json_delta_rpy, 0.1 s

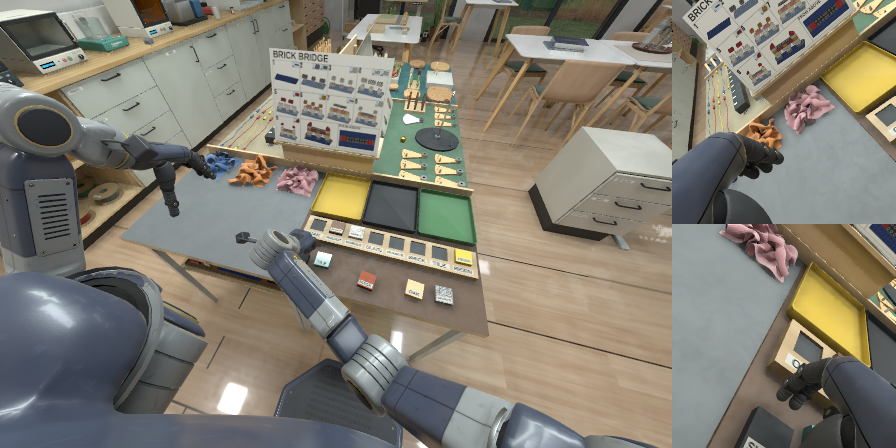R 427 229 41, 0 0 -100, 100 -5 0, 67, tips 15 6 124, 24 87 126, 7 88 125, -10 40 66, -22 39 59. L 367 410 318, 0 0 -100, -100 0 0, 96, tips 15 12 123, 21 -106 124, 4 -106 125, -13 -107 122, -28 -104 102. Base. Head 15 51. Camera 105 23 649, 60 16 -78, 26 -97 0

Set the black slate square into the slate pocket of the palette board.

{"right": {"position": {"x": 0.1, "y": -0.5, "z": -4.8}}}
